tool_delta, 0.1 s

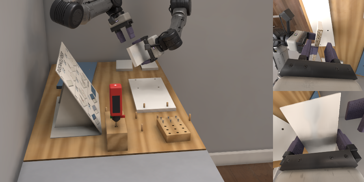R 12 505 1832, -82 43 37, -39 -90 17, 93. L -48 428 1806, 40 90 -18, -82 44 37, 42. Base. Camera 1477, 0 36 93, 100 1 0

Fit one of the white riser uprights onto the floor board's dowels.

R500500500500500500490 L499501504500500500500 B500500500
